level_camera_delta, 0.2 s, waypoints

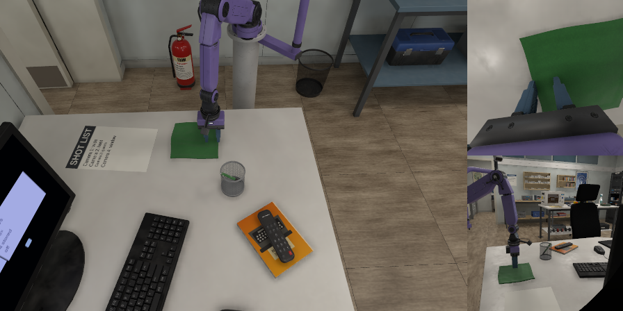R -76 906 787, 0 100 0, -100 0 -1, 34. Camera 924, 0 79 61, 100 -1 0

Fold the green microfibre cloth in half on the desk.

R500505501500500500501
